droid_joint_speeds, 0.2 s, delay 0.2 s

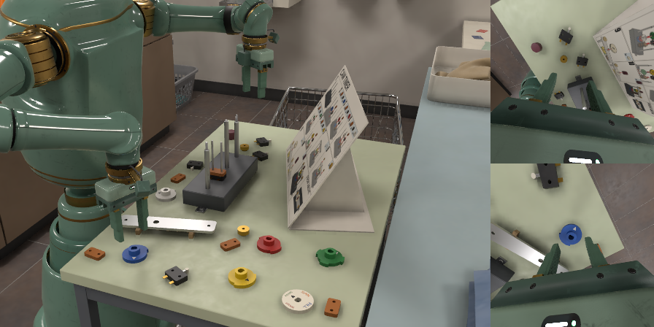R joints 105 82 -117 132 -129 88 -128, 336 -348 67, 0 0 -100, -44 -90 0, 48. L joints 87 49 -69 117 136 -130 -14, 433 215 192, 0 -1 -100, 80 -60 0, 57. Torso joints 308. Base. Camera 814 -1149 662, -26 86 -44, 96 29 0

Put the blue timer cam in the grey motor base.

[0.00, 0.00, 0.00, 0.00, 0.00, 0.00, 0.00, 0.56, -0.76, 0.19, 0.40, -0.11, -0.63, 0.28, -1.13, 0.48, 0.000, 0.000, 0.000, 0.00]
